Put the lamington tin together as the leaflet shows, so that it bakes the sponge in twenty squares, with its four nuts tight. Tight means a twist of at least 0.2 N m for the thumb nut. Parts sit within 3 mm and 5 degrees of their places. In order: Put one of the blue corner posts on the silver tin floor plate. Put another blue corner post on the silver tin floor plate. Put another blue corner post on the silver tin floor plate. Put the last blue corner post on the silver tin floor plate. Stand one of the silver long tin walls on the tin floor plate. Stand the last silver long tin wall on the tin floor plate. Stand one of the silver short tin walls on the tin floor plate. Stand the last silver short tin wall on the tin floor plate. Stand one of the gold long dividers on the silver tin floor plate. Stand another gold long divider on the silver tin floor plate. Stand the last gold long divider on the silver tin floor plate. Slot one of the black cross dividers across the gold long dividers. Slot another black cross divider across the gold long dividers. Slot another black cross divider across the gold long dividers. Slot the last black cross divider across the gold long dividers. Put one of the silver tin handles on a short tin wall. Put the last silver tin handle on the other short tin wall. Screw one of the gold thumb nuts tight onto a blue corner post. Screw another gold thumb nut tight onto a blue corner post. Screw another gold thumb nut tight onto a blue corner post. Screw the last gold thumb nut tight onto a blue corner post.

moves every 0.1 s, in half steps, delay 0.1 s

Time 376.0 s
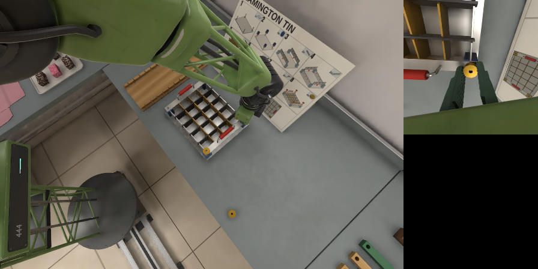C571 R526660317500600500559500581023e452513287

R498498501500584500500
R498498501500584500500
R498498501500584500500
R498498501500584500500
R498498501500582500500
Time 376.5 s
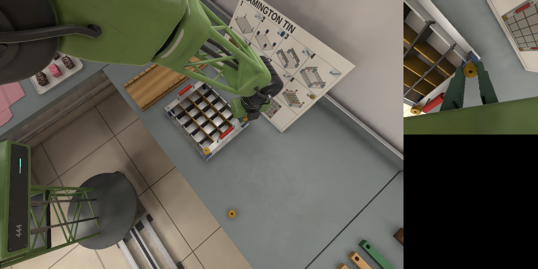C571 R526660317500600500599500516023e452513287

R498498501500582500500
R498498501500584500500
R498498501500584500500
R498498501500578500500
R498498501500570500500
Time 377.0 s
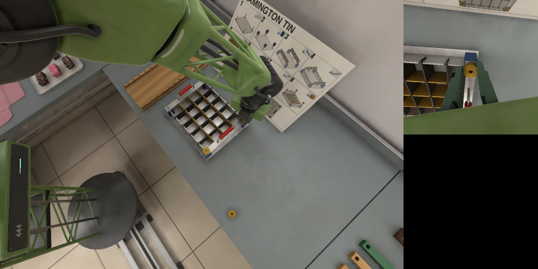C571 R526660317500600500578500438023e452513287

R500498500500550500500
R500498500500524500500
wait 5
R500496500
hold
hold
R500496500500500500514
